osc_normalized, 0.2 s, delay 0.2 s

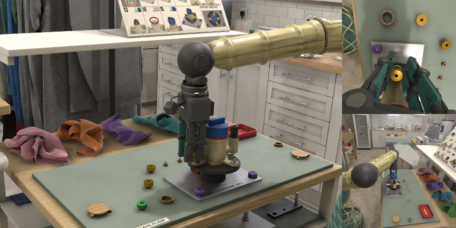R 630 -157 108, 0 0 -100, 90 -43 0, 24. Camera -42 660 533, 64 -71 -30, -73 -68 3

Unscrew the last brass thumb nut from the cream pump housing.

[-0.042, -0.011, 0.000, -0.002, -0.003, 0.619, 0.72]
